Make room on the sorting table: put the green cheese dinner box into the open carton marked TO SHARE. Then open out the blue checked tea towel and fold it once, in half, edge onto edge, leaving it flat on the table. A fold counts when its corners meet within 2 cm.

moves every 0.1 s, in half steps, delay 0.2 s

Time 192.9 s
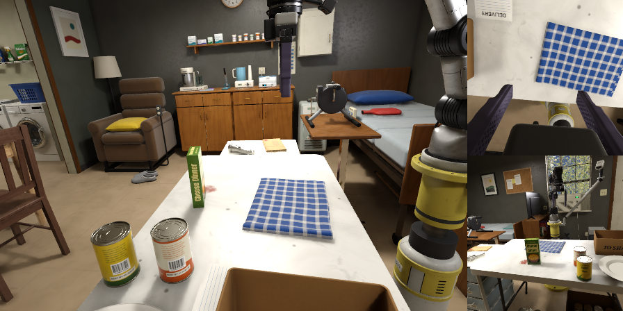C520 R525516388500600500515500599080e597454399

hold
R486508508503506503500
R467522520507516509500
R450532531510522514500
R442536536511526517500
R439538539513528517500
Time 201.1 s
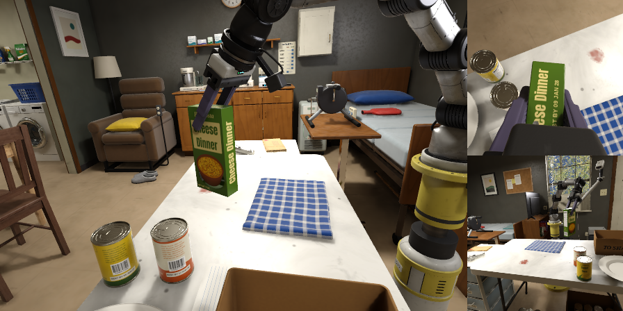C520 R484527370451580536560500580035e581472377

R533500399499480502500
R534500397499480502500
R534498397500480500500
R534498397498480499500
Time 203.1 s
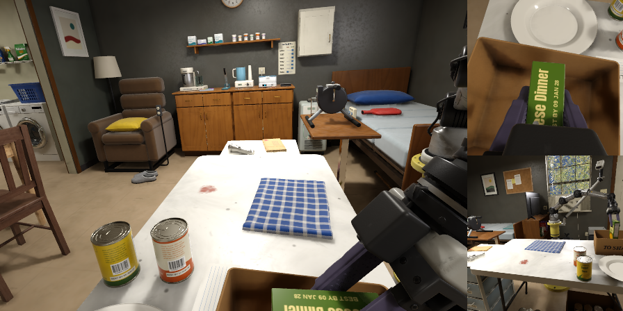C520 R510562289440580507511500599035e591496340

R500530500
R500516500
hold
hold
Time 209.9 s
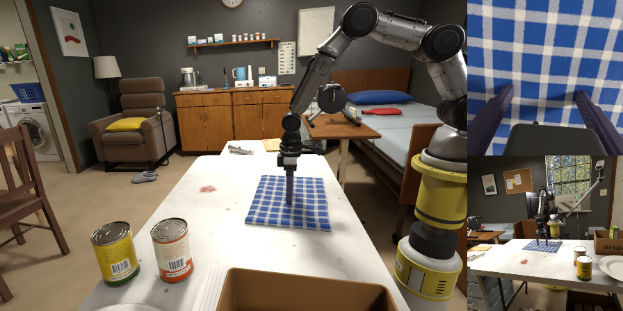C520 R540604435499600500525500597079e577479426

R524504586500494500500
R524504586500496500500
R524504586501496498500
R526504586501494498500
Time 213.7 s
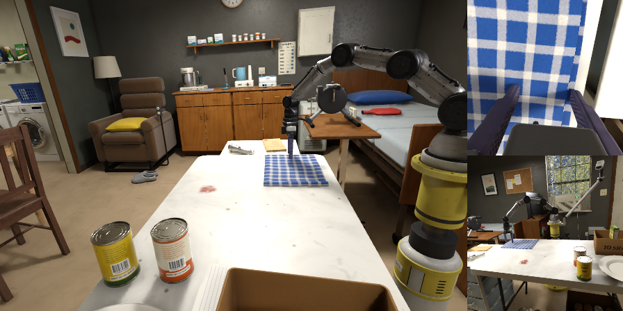C520 R558603521500600500514500599063e593498473

hold
R500500500500500500485
hold
hold
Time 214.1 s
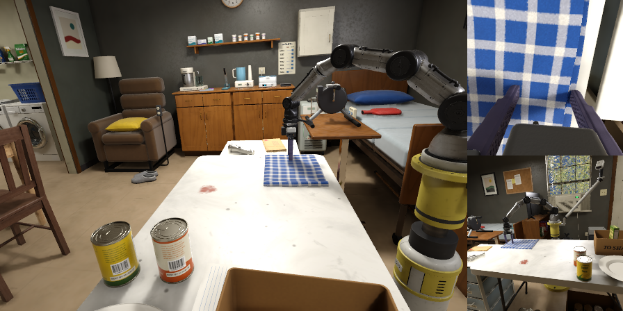C520 R558604521500600499514501599057e593499473

hold
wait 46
R500500500500500500490
R500500500500500500490
R500500500500500500490
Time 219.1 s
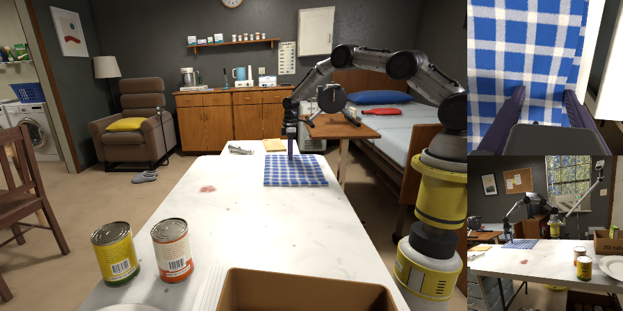C520 R558604521500600499514501599048e593499473

hold
hold
hold
R500500500500500500490
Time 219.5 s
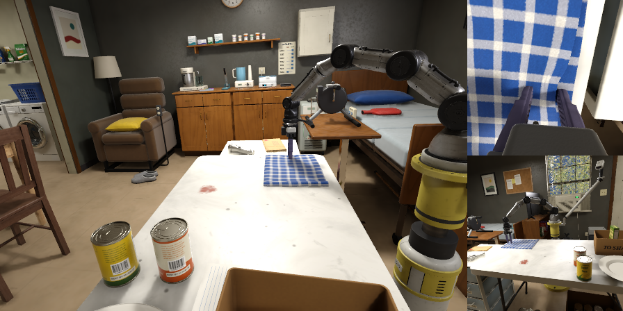C520 R558604521500600499514501599031e593499473

R500498500
R500496500500500500490
R500496500
R500496500500500500497
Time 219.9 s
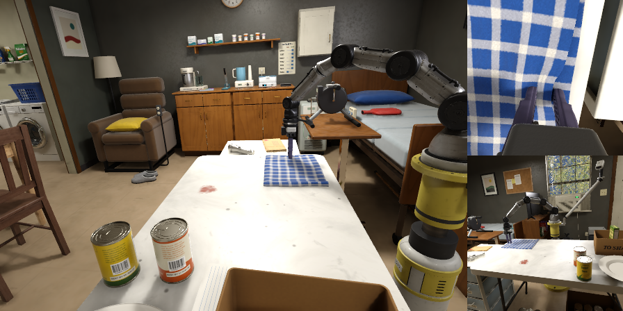C520 R558603521500600500514501599011e593498473

R500498500500500500495
R500500500
hold
hold
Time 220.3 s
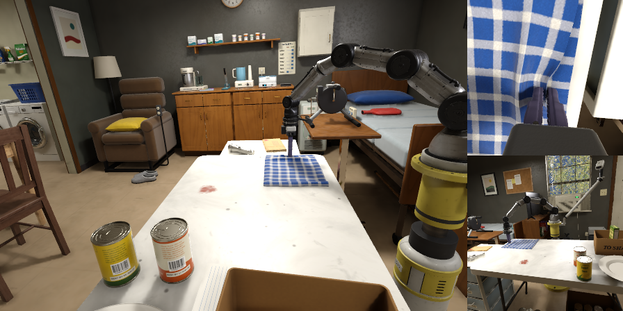C520 R558603521500600499514501599005e593498473

hold
R500504500500500500490
hold
hold
R503504499
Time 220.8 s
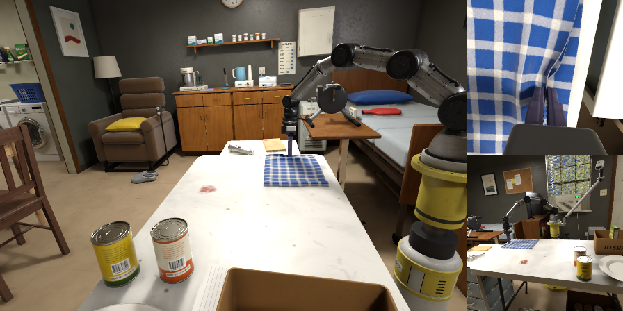C520 R558602521499600499514501599003e593498473

R501486496
R503470492
R498460493
R498464493501500498500
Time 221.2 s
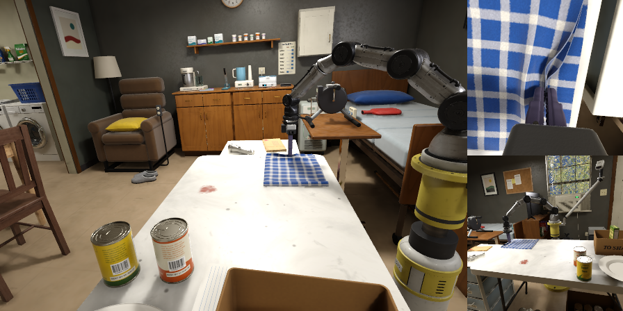C520 R558599520500600500514500599003e594495472

R499478497
hold
hold
R500500500
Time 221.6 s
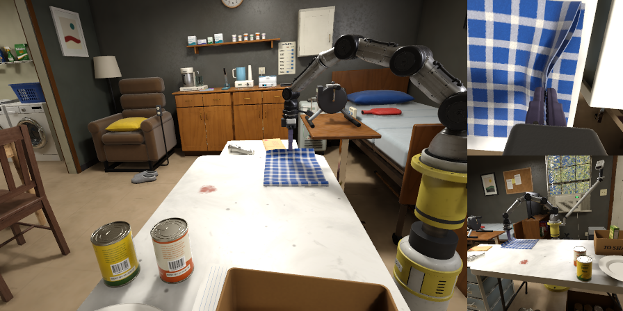C520 R558594519500600500514500599003e594492470

hold
R499496497
R499474487
R497450473
R493430461
R492416452
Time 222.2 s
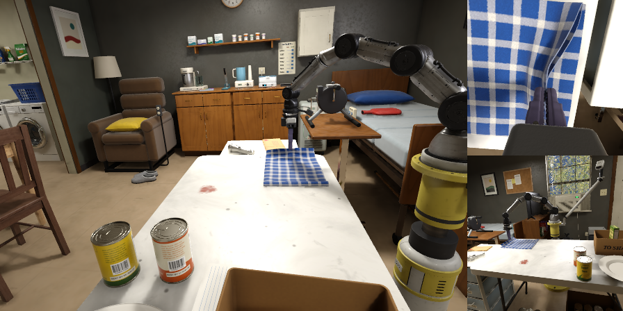C520 R558590518500600500514500599003e595487467

R492410446
R494414442
R491418437
R489422432
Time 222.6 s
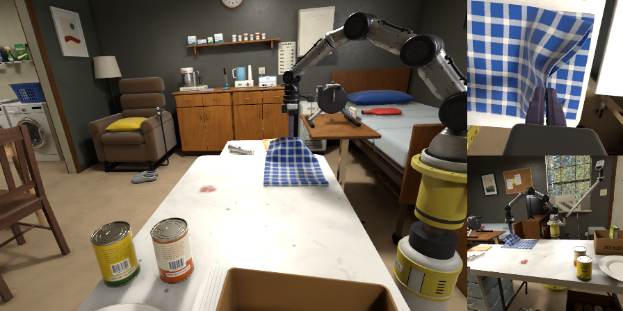C520 R556572507500600501514499599003e598473456

R488428428
R490432424
R487438419
R488446412
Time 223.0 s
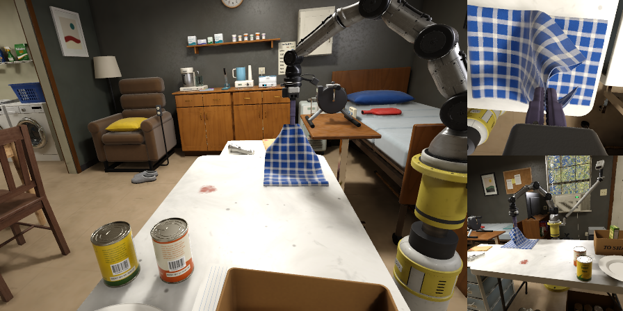C520 R554555492500600501514499599003e602462443

R487456408
R486462405
R485470403
R483480400
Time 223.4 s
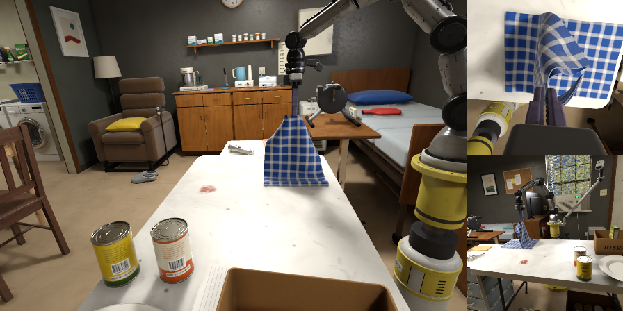C520 R551544472500600501514499599003e606455430

R484490398
R485496396
R485506396
R486514399
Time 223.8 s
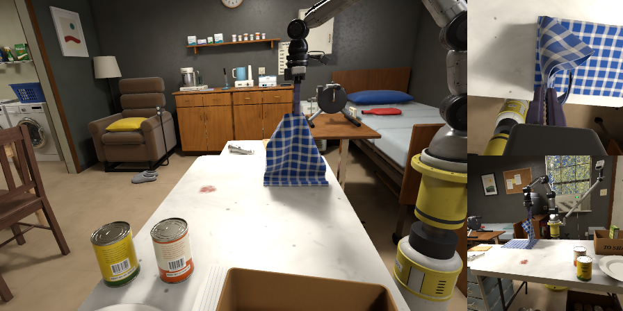C520 R548540450500600501514499599003e609451420

R485522401
R485528403
R486536405
R485544407
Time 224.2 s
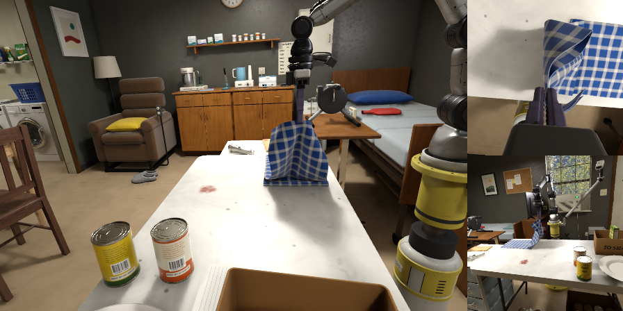C520 R545544428501600501514499599003e609451412

R486554412
R488560417
R488566423
R488574428
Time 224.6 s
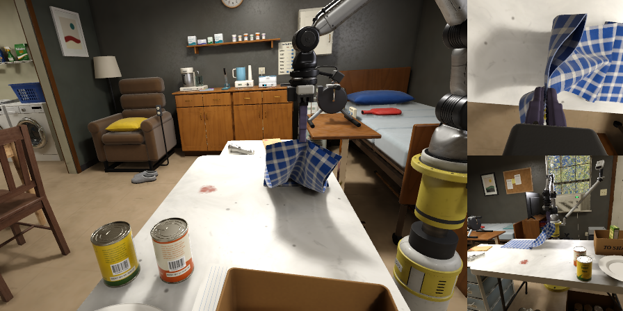C520 R542555408501600501514499599003e603454406

R490578435e452526469
R493580444
R493574455
R493566466
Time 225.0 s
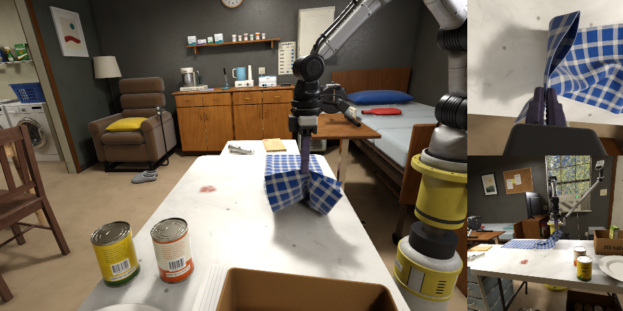C520 R539571393501600501514499599003e592461399

R495564473
R496564475
R497566480
R498564482
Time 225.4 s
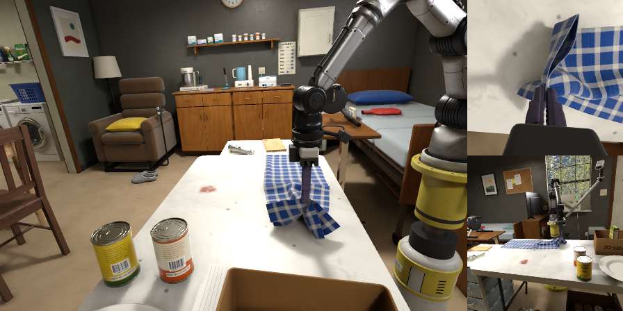C520 R538586386500600500514500599003e584469394

R497556486
R498546489499500502515
R500526494
R501508498
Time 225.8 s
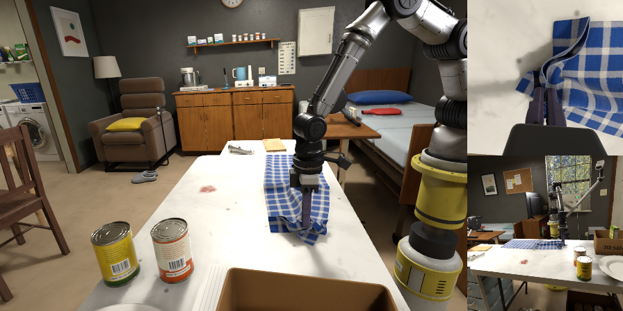C520 R538599382500600500514500599003e577477391

hold
R499500497498500499500
R496502482491500501500
R494504464482500502500
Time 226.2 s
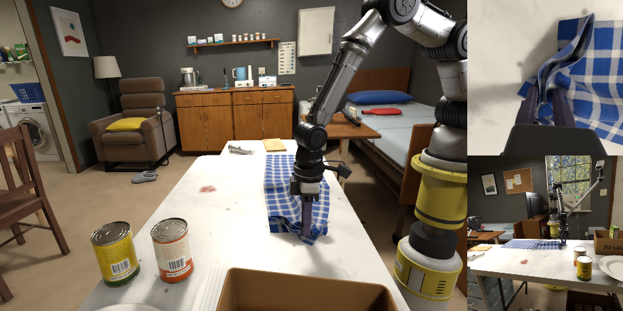C520 R538601382500600500514500599018e577477391

R494504457478500502500
R495496462477500504500
R496468475486500503500
R501444492496502500505
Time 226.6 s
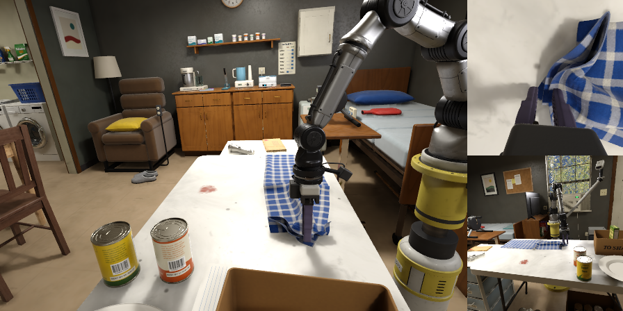C520 R537602374499599487514513598018e577478391

R511446500500508496500
R523464502500516489507
R527482501497524484500
R529492502497528484507
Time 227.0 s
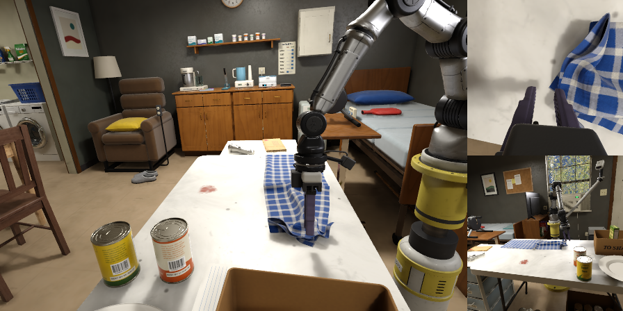C520 R538592372499599483519517597029e582471393

R532498501498530482500
R534500500498532482507
R536500500498530482500
R534500500498530482508
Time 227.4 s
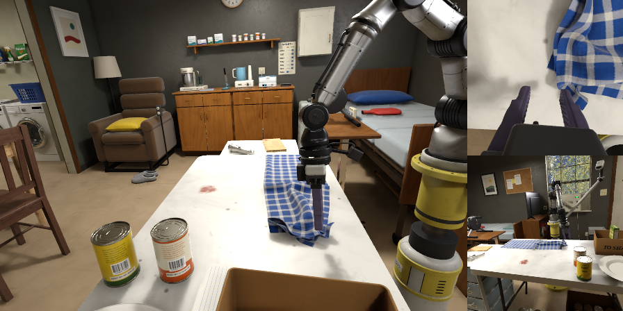C520 R545590372507598481541515590043e583470394

R535500498498530482500
R535500498498530482507
R534500500498530482500
R534500500498530482505
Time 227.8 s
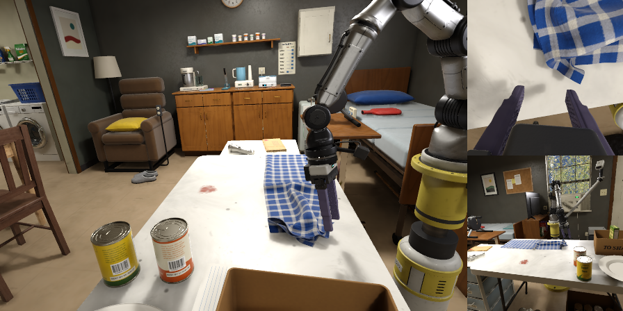C520 R552590372515596477562509578058e583470395

R530500498497528484500
R526500499499522487500
R515500499499512491500
R504500500499504497500
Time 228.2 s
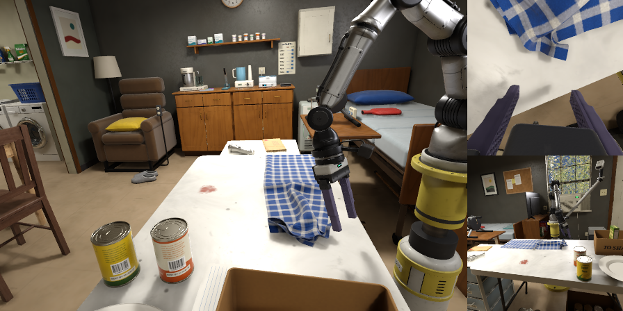C520 R559590372521593471578502562064e584469397

hold
hold
R478496509508492507497
R453494519516484514496
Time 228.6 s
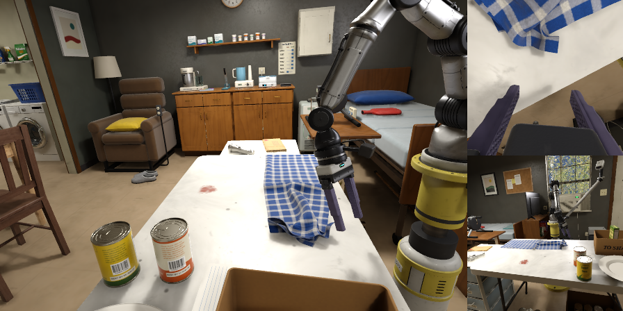C520 R560590372522593470580500560064e584469397

R441492521518480520500
R439490520520478520497
R439490522520478520500
R439494522520478520500
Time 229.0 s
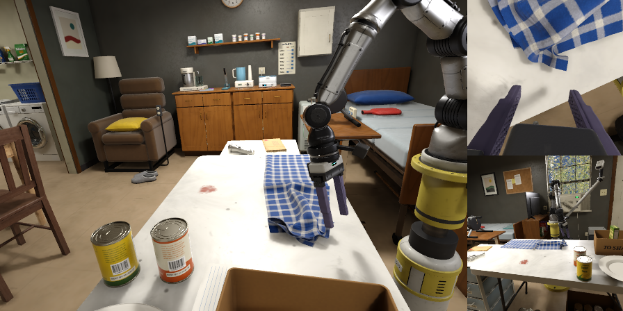C520 R551589376515597482573501569057e584469394

R438496524517478519500
R435498525513476516500
R428504527509472510500
R423510529503468503500
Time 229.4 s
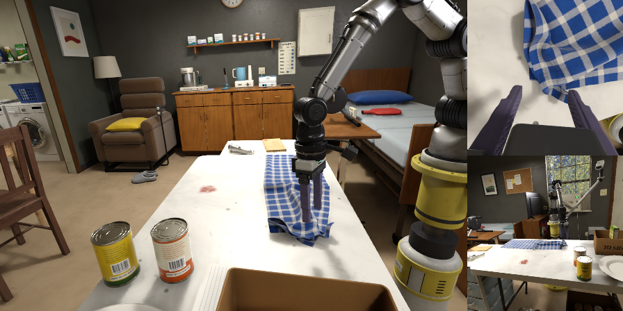C520 R537587381502600497560501580057e582470393

R425518530500468500500
R435526525500472500500
R458536516500482500500
R480544508
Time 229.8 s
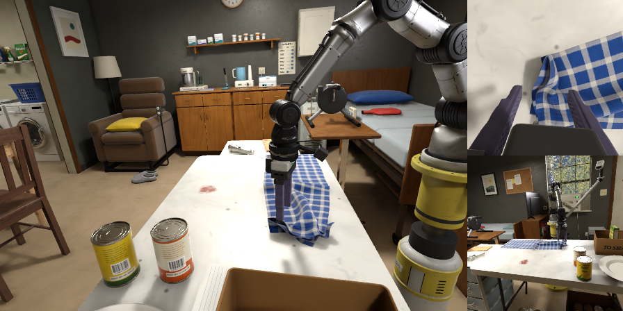C520 R521590387500600500539500592057e572479395

R493546502
R500540500
R500524500
hold
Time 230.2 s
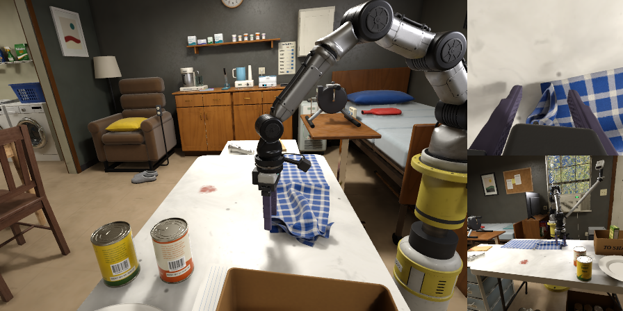C520 R517599388501600500534500594057e567486396

R500500500
R500500500500500500476
hold
hold
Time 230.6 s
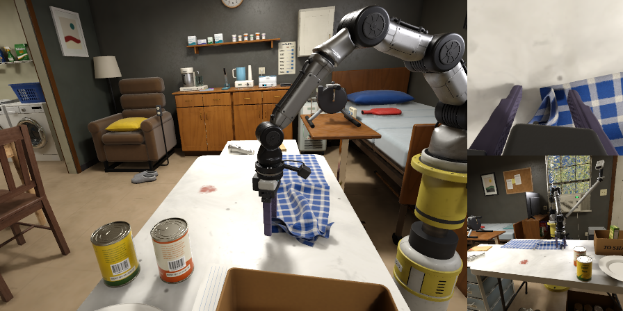C520 R517601388500600500535500594055e567486395

hold
R500500500500500500481
hold
hold
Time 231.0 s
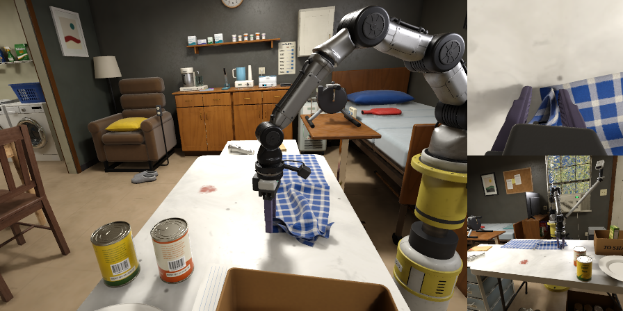C520 R517601388500600500535500594026e567486395

hold
R500500500499500502493
R500500500499500502493
R500500500500500500495
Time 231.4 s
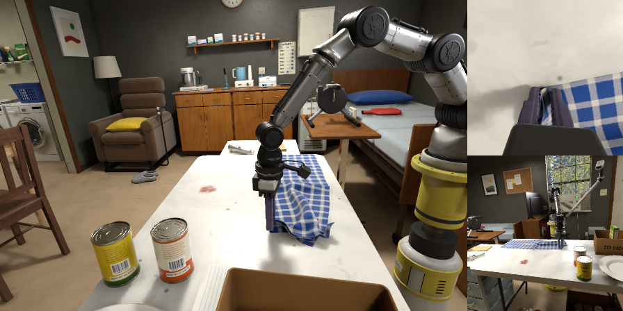C520 R517601388500600500534500594007e567486396

hold
R499498497503500499500
R493494485511494498500
R485492471520488497500
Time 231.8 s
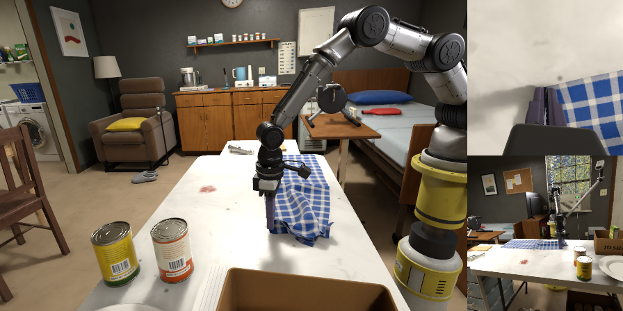C520 R517601388500600500535500594003e567486395

R483494466525484494500
R483498466527484495500
R484502469528486493500
R485508471526488493500
